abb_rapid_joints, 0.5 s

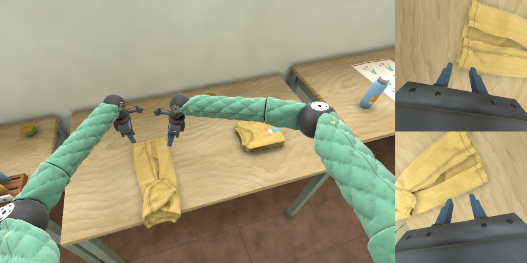R joints 78 20 -95 74 -85 66 -24, 886 56 880, -6 31 -95, 96 -24 -14, 40. L joints 68 31 -73 66 78 -84 -57, 960 222 872, -5 -14 -99, -100 0 5, 40. Torso joints 755. Base. Camera 219 112 1725, 62 -18 -77, -28 -96 0
T_ROB_R: MoveAbsJ [78.0,19.8,-94.7,74.0,-84.9,65.9,-23.7], vmax, fine, tool0;
T_ROB_R: g_MoveTo 39.5;
T_ROB_L: MoveAbsJ [67.6,30.9,-73.0,66.1,78.3,-84.4,-57.3], vmax, fine, tool0;
T_ROB_L: g_MoveTo 40.5;
Set_torso [754.5];
Set_base [0.0,0.0,0.0];

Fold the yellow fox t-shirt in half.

T_ROB_R: MoveAbsJ [77.9,10.3,-93.7,56.1,-84.0,69.2,-46.4], vmax, fine, tool0;
T_ROB_R: g_MoveTo 43.5;
T_ROB_L: MoveAbsJ [67.6,31.0,-73.0,66.3,78.2,-84.4,-57.1], vmax, fine, tool0;
